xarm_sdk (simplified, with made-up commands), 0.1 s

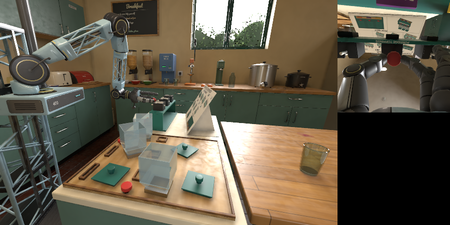R 607 360 158, 96 -20 -17, 21 98 0, 28, tips 0 -26 175, 30 95 176, 0 25 177, -30 94 176. Base. Camera 651 -780 394, 7 96 -28, 100 -7 1
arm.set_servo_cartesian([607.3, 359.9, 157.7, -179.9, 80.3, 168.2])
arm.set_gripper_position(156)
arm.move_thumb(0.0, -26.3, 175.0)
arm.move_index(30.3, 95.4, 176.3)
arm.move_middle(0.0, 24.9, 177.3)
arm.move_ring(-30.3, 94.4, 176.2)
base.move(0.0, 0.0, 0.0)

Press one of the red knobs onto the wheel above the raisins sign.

arm.set_servo_cartesian([609.3, 358.2, 158.4, -182.0, 79.7, 166.2])
arm.set_gripper_position(75)
arm.move_thumb(0.0, -1.4, 164.5)
arm.move_index(30.3, 95.5, 176.0)
arm.move_middle(0.0, -12.9, 159.4)
arm.move_ring(-30.3, 95.0, 176.2)
